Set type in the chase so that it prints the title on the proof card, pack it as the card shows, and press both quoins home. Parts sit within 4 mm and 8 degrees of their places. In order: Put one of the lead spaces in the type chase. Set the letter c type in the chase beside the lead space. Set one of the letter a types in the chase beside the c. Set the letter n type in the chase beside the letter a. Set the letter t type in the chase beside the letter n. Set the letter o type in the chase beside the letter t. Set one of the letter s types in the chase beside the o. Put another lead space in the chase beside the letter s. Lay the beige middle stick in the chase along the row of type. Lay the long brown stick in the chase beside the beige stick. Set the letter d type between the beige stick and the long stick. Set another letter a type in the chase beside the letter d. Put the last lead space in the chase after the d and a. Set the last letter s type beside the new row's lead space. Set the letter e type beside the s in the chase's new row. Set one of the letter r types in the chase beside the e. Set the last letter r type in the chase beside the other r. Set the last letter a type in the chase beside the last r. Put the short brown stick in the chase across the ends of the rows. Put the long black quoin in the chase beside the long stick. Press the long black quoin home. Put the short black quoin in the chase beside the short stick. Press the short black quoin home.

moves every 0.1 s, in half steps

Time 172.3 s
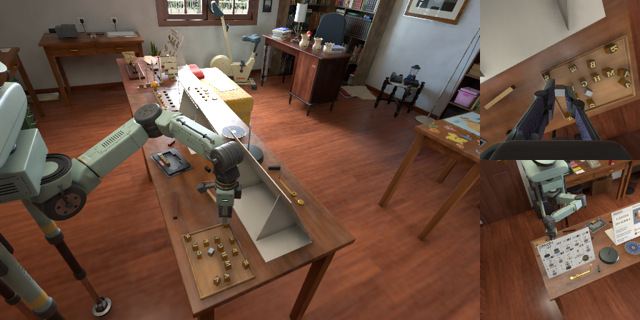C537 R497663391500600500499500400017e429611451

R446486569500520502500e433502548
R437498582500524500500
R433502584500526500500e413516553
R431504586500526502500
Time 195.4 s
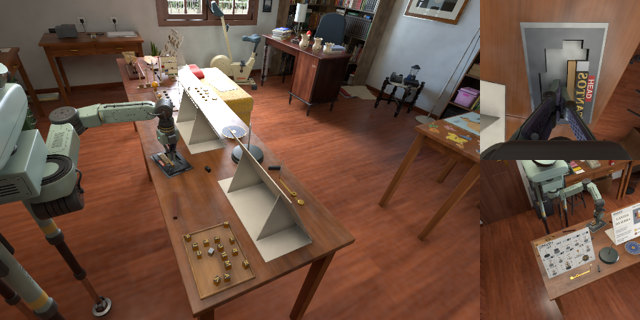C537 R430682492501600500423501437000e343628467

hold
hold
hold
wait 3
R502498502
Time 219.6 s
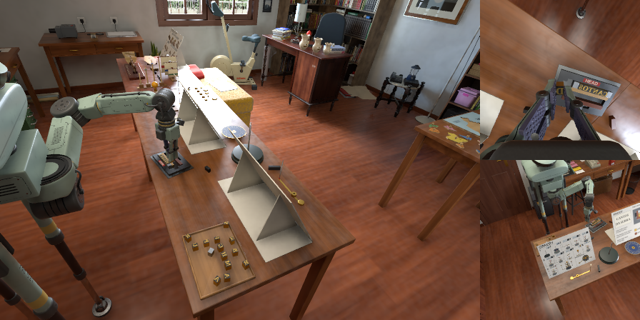C537 R436661470500600499418501557013e347619467

R460500595502524500500e473490488
R460500595500524500500e479486487
R463500586502522500500
R467502580502520500500
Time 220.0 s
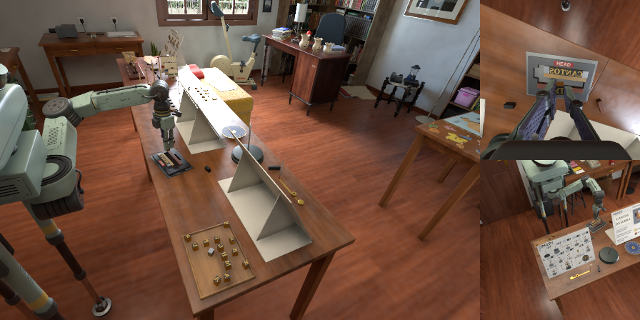C537 R428661488500600499428501569013e343619465

R472506568502518500500e496512502
R479514551502514500500
R488528531502508502500
R495538514
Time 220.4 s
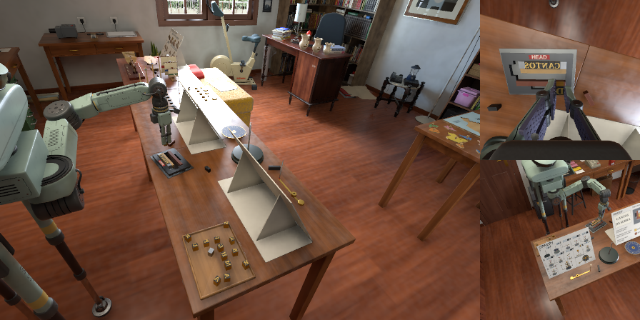C537 R423665501500600499436500577013e342622465

R500538506
R500532502e494512500
R500526498
R500516498
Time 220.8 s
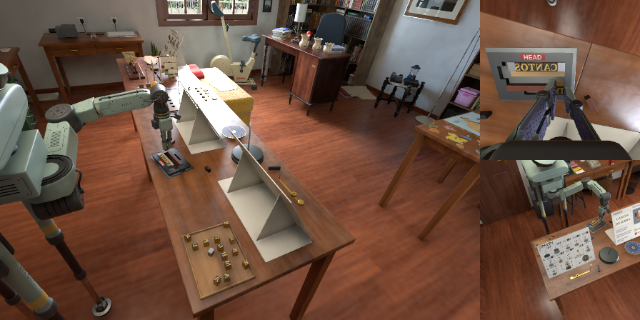C537 R423672502499600500437500577013e341625466

hold
hold
hold
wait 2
R498502500
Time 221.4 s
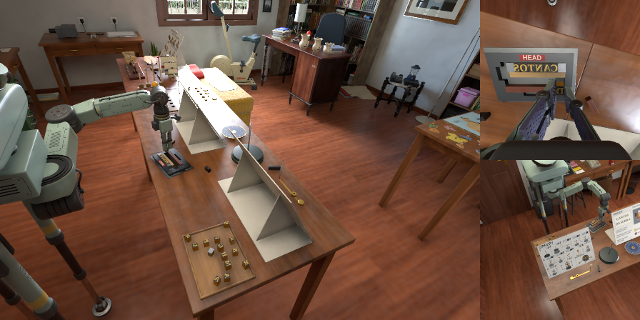C537 R423673502499600500436500577013e341626466

R496504498500502498500
R494506498
R496506500
R500508500
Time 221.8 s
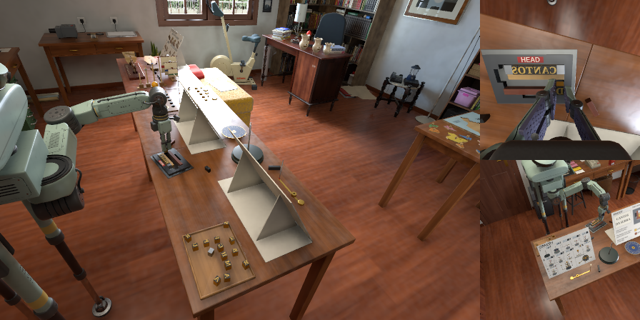C537 R422674502500600500437500578013e340627465

R502510500
R500510500
R500512500
R500512500
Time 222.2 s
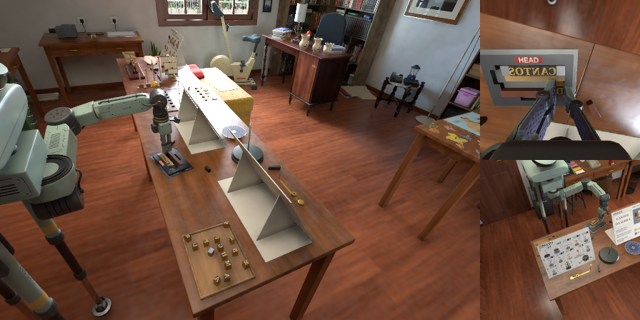C537 R422676502500600500437500578013e340628466

R502510498
R500508500
R500508500
hold
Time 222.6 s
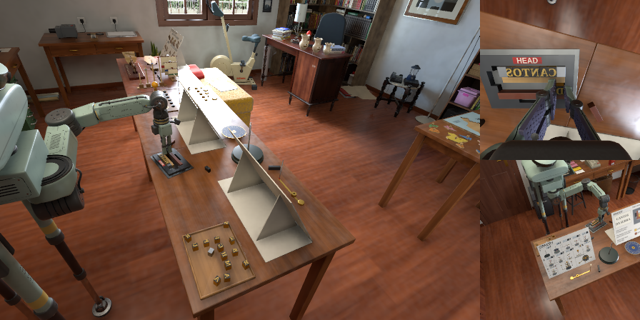C537 R422678501500600500437500578013e339629466

R498502500
R496500502
hold
hold
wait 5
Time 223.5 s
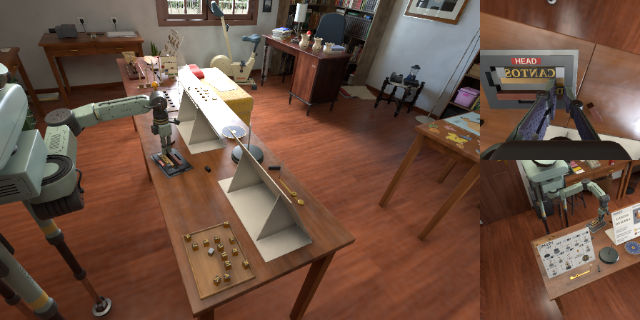C537 R421678502500600500437500578013e339629466

R500500500500500500514
R500500500500500500505
hold
hold
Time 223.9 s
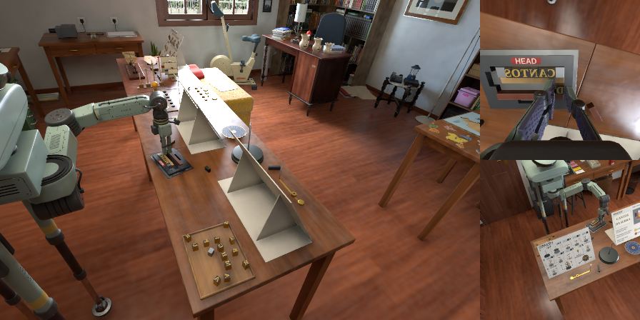C537 R421678502500600500437500578018e339629466

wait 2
R500494500
R500484500e502486498
R500472502
R500462502
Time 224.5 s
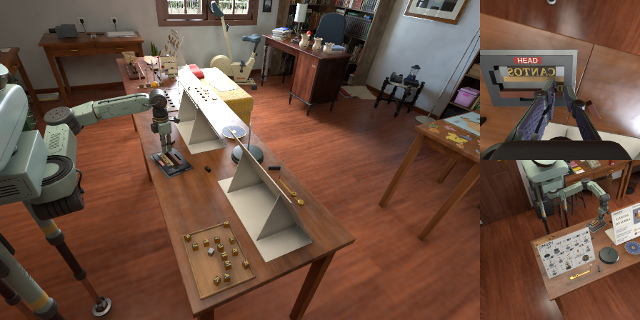C537 R421675502500600500437500578018e339627465

R500450500500498500500
R502444496e506468498
R507450486500492500500
R514462471500486500500
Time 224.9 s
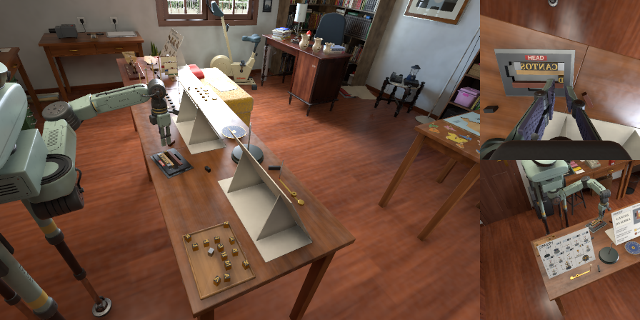C537 R422665501500600500436500577018e341622465

R527478450500476500500e510478497
R536490434500466500500
R539500425498462500500e514480499
R539502425498462500500
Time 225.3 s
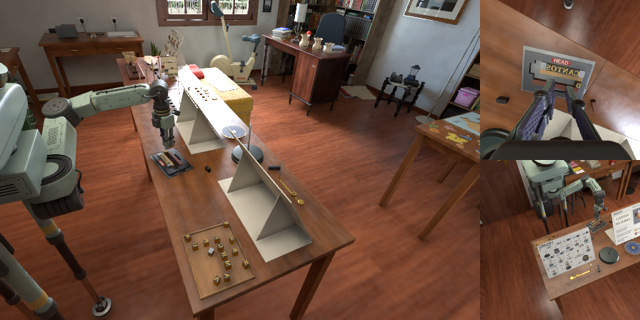C537 R429662488500600500420500560018e343617464

R541502423498460500500e520476501
R543500419500460500500
R541498421500462500500e528470498
R541498423498462500500
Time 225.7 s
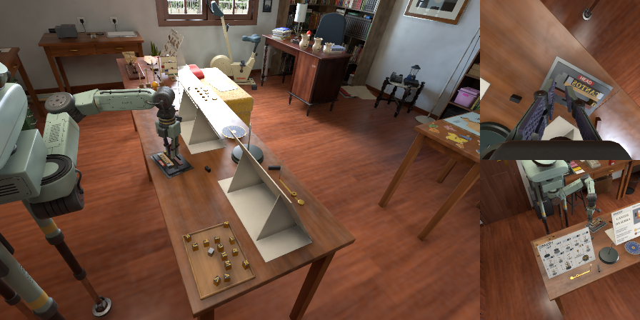C537 R437662471500600501406500535018e348612464

R541498423498460500500
R543498421498460500500e543496511
R541500423498460498500
R541500423500460498500e551502513
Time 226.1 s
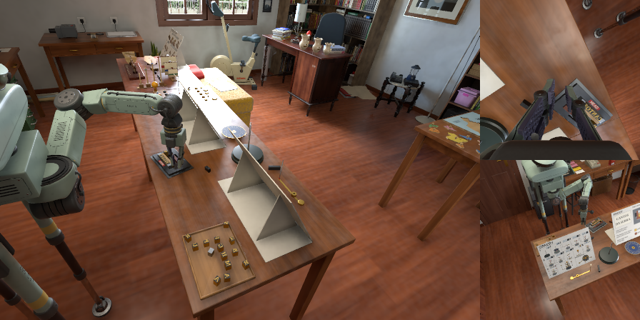C537 R446661455500600500400500507019e357609466

R541500423500462500500e557504513
R541500423498462500500
R541500423498462500500e565502508
R539500423500460500500e569504508
